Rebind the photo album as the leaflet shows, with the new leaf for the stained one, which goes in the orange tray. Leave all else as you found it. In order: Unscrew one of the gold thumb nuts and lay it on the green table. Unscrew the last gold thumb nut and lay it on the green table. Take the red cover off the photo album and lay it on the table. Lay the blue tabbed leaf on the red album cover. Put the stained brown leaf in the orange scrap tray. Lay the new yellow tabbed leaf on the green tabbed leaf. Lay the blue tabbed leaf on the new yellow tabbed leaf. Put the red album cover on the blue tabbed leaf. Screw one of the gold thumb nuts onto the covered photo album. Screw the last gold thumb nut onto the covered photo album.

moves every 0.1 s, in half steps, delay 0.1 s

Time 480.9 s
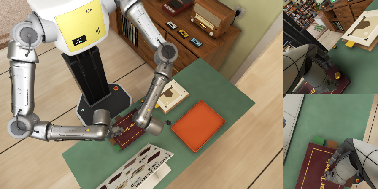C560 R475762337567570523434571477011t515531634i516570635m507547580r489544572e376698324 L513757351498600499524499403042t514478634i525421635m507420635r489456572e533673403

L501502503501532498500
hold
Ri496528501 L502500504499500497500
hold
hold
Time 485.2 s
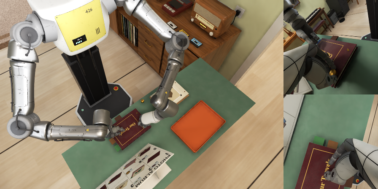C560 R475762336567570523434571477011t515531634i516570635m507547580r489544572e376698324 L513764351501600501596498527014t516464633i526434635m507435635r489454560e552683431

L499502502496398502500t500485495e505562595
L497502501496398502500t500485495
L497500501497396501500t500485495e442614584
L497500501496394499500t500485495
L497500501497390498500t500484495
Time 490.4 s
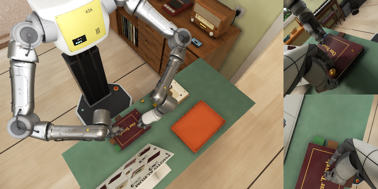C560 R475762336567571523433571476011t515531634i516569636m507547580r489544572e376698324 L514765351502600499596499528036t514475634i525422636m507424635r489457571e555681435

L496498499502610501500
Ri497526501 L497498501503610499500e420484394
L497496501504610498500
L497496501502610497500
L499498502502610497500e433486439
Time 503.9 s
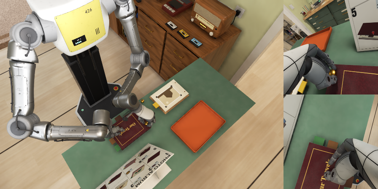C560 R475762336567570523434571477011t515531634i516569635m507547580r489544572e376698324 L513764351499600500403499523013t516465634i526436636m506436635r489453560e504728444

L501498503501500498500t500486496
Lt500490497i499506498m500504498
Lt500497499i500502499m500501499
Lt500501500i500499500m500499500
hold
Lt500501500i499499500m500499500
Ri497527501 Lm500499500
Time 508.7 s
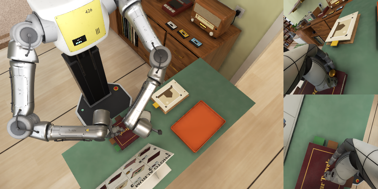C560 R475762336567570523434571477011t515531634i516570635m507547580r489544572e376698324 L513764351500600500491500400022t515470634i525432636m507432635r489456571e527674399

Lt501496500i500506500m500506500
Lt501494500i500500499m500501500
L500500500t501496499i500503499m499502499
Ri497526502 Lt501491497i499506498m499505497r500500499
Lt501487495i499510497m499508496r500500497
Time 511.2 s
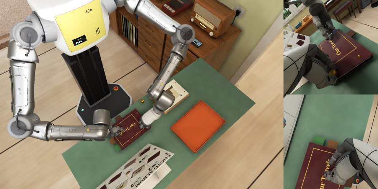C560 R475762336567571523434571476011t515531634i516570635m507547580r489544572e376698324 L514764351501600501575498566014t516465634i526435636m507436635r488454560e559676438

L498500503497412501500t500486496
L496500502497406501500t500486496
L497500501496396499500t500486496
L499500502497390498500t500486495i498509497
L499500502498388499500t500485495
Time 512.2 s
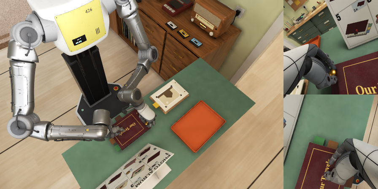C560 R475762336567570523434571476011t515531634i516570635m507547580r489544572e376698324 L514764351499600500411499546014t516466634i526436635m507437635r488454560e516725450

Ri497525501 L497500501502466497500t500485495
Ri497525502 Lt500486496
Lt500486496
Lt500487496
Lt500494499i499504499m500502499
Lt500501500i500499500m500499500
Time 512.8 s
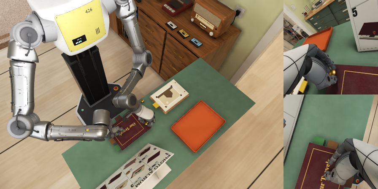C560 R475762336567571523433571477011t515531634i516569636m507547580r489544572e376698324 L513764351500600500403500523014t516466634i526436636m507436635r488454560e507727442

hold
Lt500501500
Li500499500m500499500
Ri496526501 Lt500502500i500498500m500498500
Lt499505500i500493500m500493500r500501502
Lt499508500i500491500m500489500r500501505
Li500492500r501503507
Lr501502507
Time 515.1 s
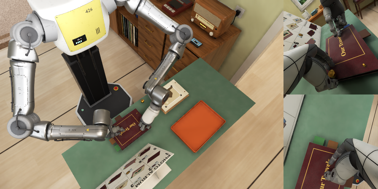C560 R475762336567571523433571476011t515531634i516570635m507547580r489544572e376698324 L513765351501600500564499577036t514475634i526423636m507423636r489457571e560679444

L502496501502574501500e475504449
L498498503503590502500
L496498502503602502500
L496498499502610501500
L496498499503610499500
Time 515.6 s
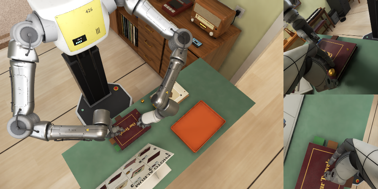C560 R475762336567571523433571476011t515531634i516570636m507547580r489544572e376698324 L514765351501600499598500518036t514475634i526423636m507423636r489457571e553676427

L497496501504610498500e417494399
L499496502504610498500
L499498502502610497500e419484420
L499498502502610497500
L500496500502610497500e444488454
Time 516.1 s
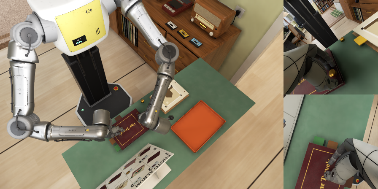C560 R475762336567571523433571477011t515531634i516569636m507547580r489544572e376698324 L513765351499600499557500418036t514475634i526423636m507423636r489457571e534675404

L499498502501602498500
L501500503501562498500
L502500501501522498500
hold
Ri496526501 L501498503t500498500i500503500m500503500
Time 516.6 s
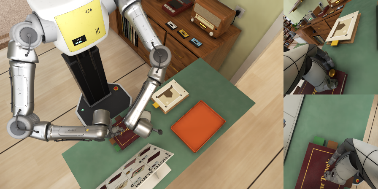C560 R475762336567570523434571477011t515531634i516569636m507547580r489544572e376698324 L513764351499600500491500400036t514475634i526423636m507423636r489457571e527672398

Lt501495500i500506500m500506500
Lt501495500i500507500
Lt501495500i500507500m500506500
Lt501496500i500507500m500506500
Lt501496500i500507500m500506500
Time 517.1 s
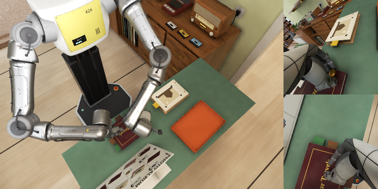C560 R475762336567570523434571477011t515531634i516569635m507547580r489544572e376698324 L513764351500600500491500400024t515470634i526431636m507429636r489457571e527672398

Lt501496500i500507500m500506500
Ri497527501 Lt500498500i499502499m500501499
Lt500495498i499504498m500503498
Lt501489496i498506497m500505497r500500497
Lt501485495i498509497m500507497
Lt501486496r500500497
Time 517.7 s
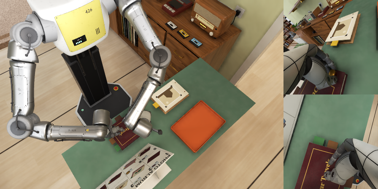C560 R475762336567570523434571477011t515531634i516569635m507547580r489544572e376698324 L513764351500600500491500400015t516466634i526436636m507435635r489457570e527672398

Lt501487496r500500497
Lt501487496r500500497
L499498502500492500500t501487496r500500497
Ri496527501 L499498502500454500500t501487496r500499497e500502500
L499498502500414500500t501487496r500499497
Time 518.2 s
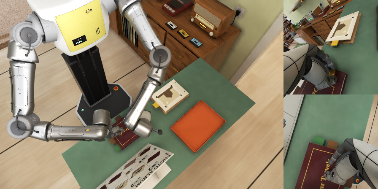C560 R475762336567570523434571477011t515531634i516569635m507547580r489544572e376698324 L513764351500600500493500400014t516466634i526436636m507435635r489456565e527673398

L499498502500396500500t501487496r500499497
L501498503499392502500t500487496e549508541
L502498501499390502500t500487496r500499498
L502498501499390502500t500487497
L502498501499392502500t500487497r500498499e575502581
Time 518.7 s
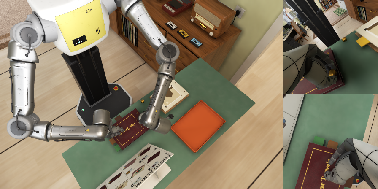C560 R475762336567571523433571477011t515531634i516570635m507547580r489544572e376698324 L513764351501600500577500436014t516466634i526437636m507435635r489455561e538674408

L502498501497392501500t500487496
L502500501497390501500t500487496e568492588
L502500501497394501500t500487496
L502500501497408501500t500487496
Ri497527501 L502500501497424501500t500487496
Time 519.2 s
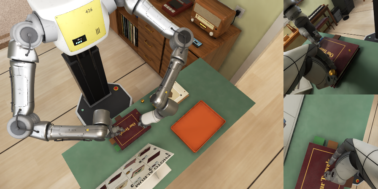C560 R475762336567571523434571476011t515531634i516570635m507547580r489544572e375698324 L513764351501600501594498533014t516465634i526436636m507435635r489453560e556672430

L502500501497432501500t500487496e518522556
L499500502497432501500t500487496
L498500503496426499500t500487496
L498500503497422498500t500487496
L496500502497410498500t500487496
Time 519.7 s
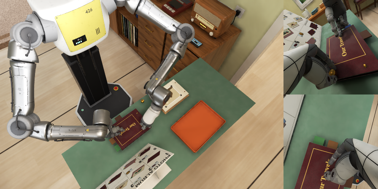C560 R475762336567571523433571477011t515531634i516570635m507547580r489544572e376698324 L513764351500600502551499586014t516466634i526436636m507435635r489453560e559682447

L499500502497396498500t500487496
L499500502498390496500t500487496
L499500502499390494500t500487496
Ri496526501 L499500502501390496500t500487496e386582468
L500500500501390496500t500487496i499508497
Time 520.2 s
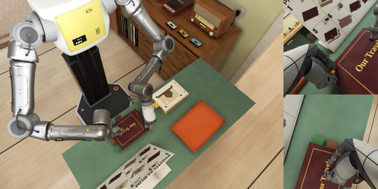C560 R475762336567571523433571477011t515531634i516570635m507547580r489544572e376698324 L513764351499600500458499591014t516465634i526436636m507435635r489453560e536715457

L499500502501390496500t500487496m499506498e389542431
L499500502502398497500t500486496e408520425
L497498501503438495500t500486496i498507498
L499498502503478495500t500486496
Lt500487496
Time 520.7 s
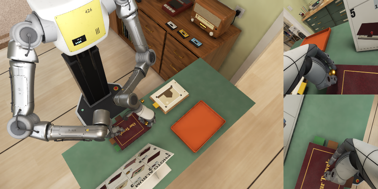C560 R475762336567570523434571477011t515531634i516570635m507547580r489544572e376698324 L513764351499600500403499525013t516466634i527437635m506436635r489453560e512725443

Lt499489497i498506498m500504499
Lt499493498i499504498m500502499
Lt500498500i500501500m500501500
Lt500501500i501500500m500500499
Li500499500
L499500502m500499500
Lt500501500i499499500m500499500
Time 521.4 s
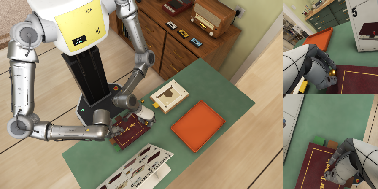C560 R475762336567570523434571477011t515531634i516570635m507547580r489544572e376698324 L513764351500600501403500523017t516467634i527435636m506435635r489453560e511725442

Lt500503500i500497500m500497500
Lt499506500i500491500m500491500r500501503
Lt499508500i499488499m500489500r500503506
Li499492499m500492500r500503507
Ri497526502 Lt500502500i499497500r500502507
hold
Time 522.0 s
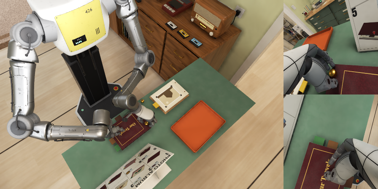C560 R475762336567570523434571477011t515531634i516570635m507547580r489544572e376698324 L513764351500600501403500523036t514475634i526423635m506424635r489456566e511725442

L502498501500508500500r500500503
Ri496526501 L502498501499546502500
L502500501499588502500r500500501e592476556
L501500503499606502500
L502498504499610502500e614442557
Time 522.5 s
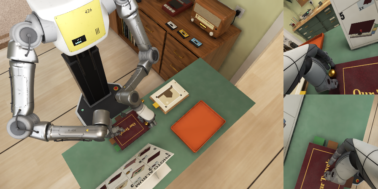C560 R475762336567570523434571477011t515531634i516569636m507547580r489544572e376698324 L513764351501600501416500554036t514475634i525423635m506423635r489457571e521723448

L501498503499610502500
L501498503499610504500e608410523
L501498503499610504500
Ri497526501 L502498501499606504500e593372467
L502496501499594504500
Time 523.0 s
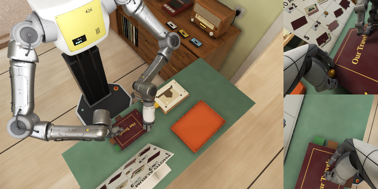C560 R475762336567571523433571477011t515531634i516569636m507547580r489544572e376698324 L513765351502600501505499600036t514475634i525423635m506423635r489457571e549702456

L502496501499580504500
L502496501502572504500e527370407
L507496500502566501500e507398412
L506496499502562501500e490454437
L497496501502562501500e479510464
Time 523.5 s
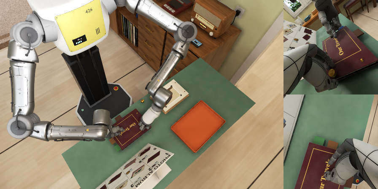C560 R475762336567571523433571477011t515531634i516569635m507547580r489544572e376698324 L514765351502600499573499569036t514475634i525423635m506423635r489457571e561670437

Ri496527501 L496496502503574502500
L497498501503594502500
L496498499503606502500
L494498501502610501500
L494496501503610499500e418500400
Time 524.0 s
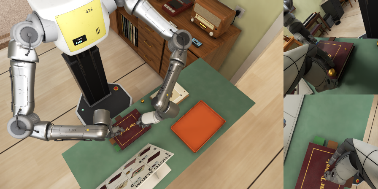C560 R475762336567571523433571476011t515531634i516570635m507547580r489544572e376698324 L514765351500600499600500498036t514475634i525423635m506423635r489457571e551675424

L497496501504610498500
L497498501502610497500
L497498501502610497500e422488430
L499498502502610497500e434480440
Ri497527501 L501498503502610497500
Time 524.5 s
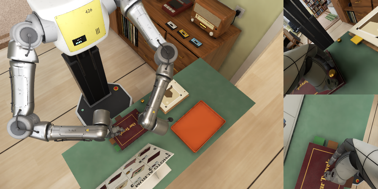C560 R475762336567571523434571477011t515531634i516569635m507547580r489544572e376698324 L513764351499600499549499413036t514475634i525423635m506423635r489457571e532673403

L499498502501586498500
L499498502501542498500
hold
hold
Lt500497500i500504500m501503500
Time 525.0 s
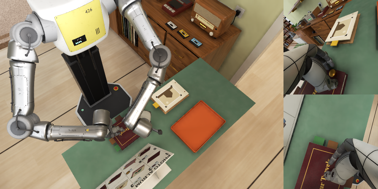C560 R475762336567570523434571477011t515531634i516570635m507547580r489544572e376698324 L513764351499600500490500400036t514475634i525423635m506423635r489457571e527671398

Ri496527501 Lt501495500i500505500m501504500
Li500505500m500504500
Lt501496500i500505500m500504500
Lt501497500i500505500m500504500
Lt501497500i500505500m500504500
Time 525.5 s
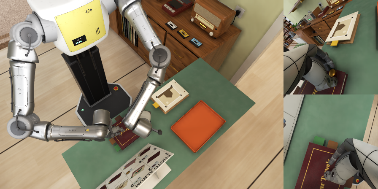C560 R475762336567570523434571477011t515531634i516570635m507547580r489544572e376698324 L513764351500600500491500400026t515470634i525429636m507428635r489457571e527671398

Lt501497500i500506500m500504500
Lt501497500i500506500m500504500
Lt500501500i500501499m500504500
Li500500499m500504500
Lm500505500
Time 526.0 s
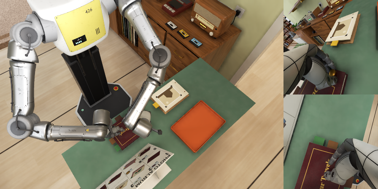C560 R475762336567570523434571477011t515531634i516570635m507547580r489544572e376698324 L513764351500600500491500400017t516468634i526435636m507434635r489457571e527671398

Lt500497500i500502500m500501500
Lt501492498i499505499m500502498r500500498
Lt501487497i499507498m499504497r500500497
L502498501500476500500t501490497i499505498r500500497
L502498501500432500500t500491498i499506499r500500497e505506506
L501498503500402500500t500491498m500504499r500500497
L501498503500390500500t500490498i499507498r500500497
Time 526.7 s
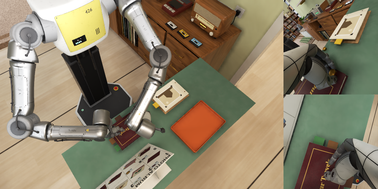C560 R475762336567570523434571477011t515531634i516569635m507547580r489544572e376698324 L513764351500600500514500401014t516466634i526435635m506436634r489457568e527672398

L502500504499390502500t500488496m500505498r500499497e558506547
L502500504499390502500t501486496i498508497r500499497
L502498501499390502500t501486495r500499497
Ri497526501 L502498504499390502500t500487496e578498585
L502498504499390502500t500487496r500499498
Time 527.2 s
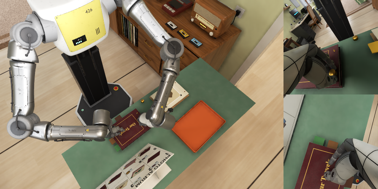C560 R475762336567570523434571477011t515531634i516570635m507547580r489544572e376698324 L513764351501600500588499453013t516466634i526436635m506437634r489456563e544673413

Ri497526502 L503498502497390501500t500487496e565480581
L501498503496402502500t500487496r500498499
Ri497525502 L501498503496426502500t500488496e533458530
L502498501497442501500t500488496
L501500503497448501500t500488496e517480521
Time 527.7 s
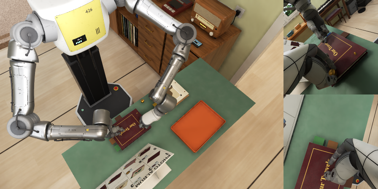C560 R475762337567571523433571476011t515531634i517570636m507547580r489544572e375698324 L513764351501600501586499551013t516465634i526436636m506436635r489453560e559666430

L498500503499448502500t500488497e513552562
Ri496526501 L495498504499440502500t499488497
L498498503497432501500t500487496
L498500503496426499500t499487496
L496500502497410498500t499487496
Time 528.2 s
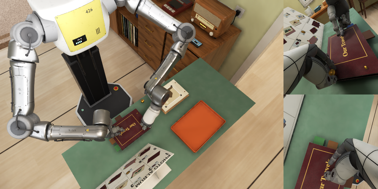C560 R475762336567571523433571477011t515531634i516569636m507547580r489544572e375698324 L513764351499600502547499588013t516466634i526436635m506436635r489453560e560680446

L499500502498396496500t499487496
L499500502498390496500t499488496m500504499e404618516
L499500502499388497500t499488496
L500500500499388497500t499488497i498509497e393582465
L497500501499390497500t499488497
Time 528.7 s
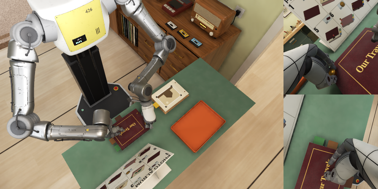C560 R475762336567571523433571476011t515531634i516569636m507547580r489544572e376698324 L514764351499600501455499589013t516465634i526436636m506436635r489453560e538712455

L497500501501390496500t499488497e391546432
L499498502502404497500t499487496e413522428
Ri497527500 L499494502503446495500t498488496
L499492502t498488496
L501490503t498489497i498508497m501503499
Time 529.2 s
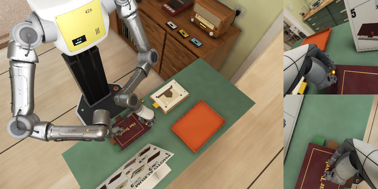C560 R475762336567570523434571477011t515531634i516569635m507547580r489544572e376698324 L513764351499600500403499524013t516465634i526436635m506437635r489453560e515723442

L499490502t497492498i499506498m501501500
Ri496526502 L500494500500500500500t497492498
L500498500t497492498
Ri496525502 Lt497492498m500502499
Lt497491498
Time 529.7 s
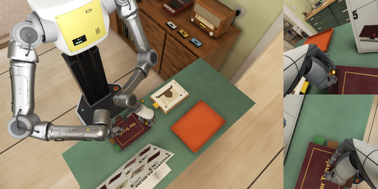C560 R475762336567571523433571476011t515531634i516570635m507547580r489544572e376698324 L513762351500600500403500523014t516466634i526436635m507436635r489453560e515723441

L501498503t497491497
L501492503t497491497
L497486508500502500500t497492497
L490484525500508500500t497492498
L482486544500514500500t497492498e517506539
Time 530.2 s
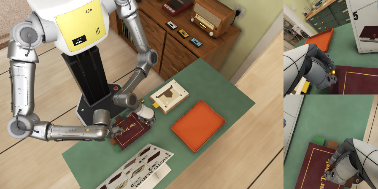C560 R475762336567570523434571477011t515531634i516570635m507547580r489544572e376698324 L513761352500600500403500524013t516466634i526436635m507436635r489453560e515723441

L475494565500520500500t497491498i498507498e522510559
L468502582500524500500t497489497m500503499e523512576
L466506588500526500500t498487496i498508497e523510584
L467510587502524501500t497487496m500504498e519506581
L470520576502520501500t497488496e513504572
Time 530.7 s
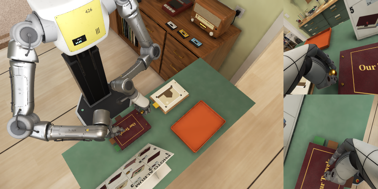C560 R475762336567570523434571477011t515531634i516570635m507547580r489544572e376698324 L506760370501600499409501542013t516465634i526436636m507436635r489453560e521725459

L474530562502514501500t497488496e507504561
L481538545502508501500t497488496e500504546
L488540531t497491497i499507497m500502499e497504532
Ri497525501 L493536517t496492498i499506498m500501500
L497526508t496492498
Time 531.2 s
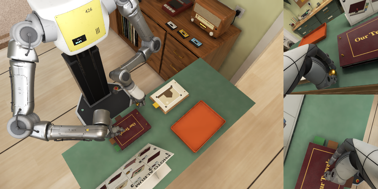C560 R475762336567571523434571476011t515531634i516570635m507547580r489544572e376698324 L500768385500600500415500552013t516465634i526436635m507436635r489453560e522727474

L498516503t496492498
Ri497525502 L499508502t498495499i499504499
Lt499499500i500501500m500501500
Lt500501500i500500499m500500499
Li500499500m500499500
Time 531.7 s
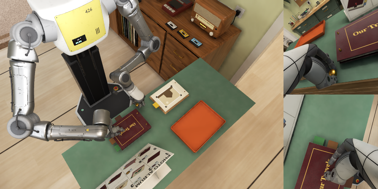C560 R475762336567571523433571476011t515531634i516570636m507547580r489544572e376698324 L499772386500600500415500552014t516466634i526436635m507436636r489453560e521727475

Lt500501500m500498500
L500500500i500499500
Lt499504500i500496500m500496500
Lt499508500i500489500m500491500r500502504
Ri496525501 Lt498511499i499490500m500490500r500503507
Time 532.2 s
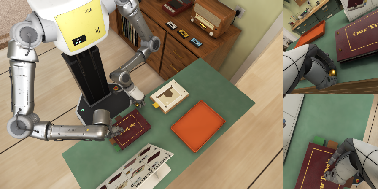C560 R475762336567571523434571477011t515531634i516570636m507547580r489544572e376698324 L499772386500600500415500552019t515468634i527433635m507433635r489453560e521727475

Lt498510499r500503507
Lt499503500r500501506
Lt500498501r500500504
Lt501496501
hold
